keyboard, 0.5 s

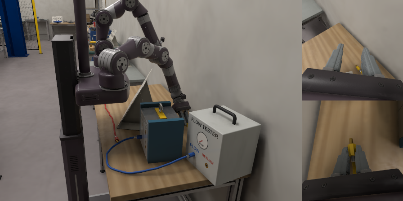R 216 623 1237, 30 73 -62, -90 -1 -44, 17. L 84 342 1603, 25 55 80, 86 25 -44, 42. Base. Camera 674, 1 37 93, 100 -2 0

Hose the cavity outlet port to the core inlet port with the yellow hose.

R> a4 r8 s3 q32 x17 L> d51 f114 w8 k2 q20 l8
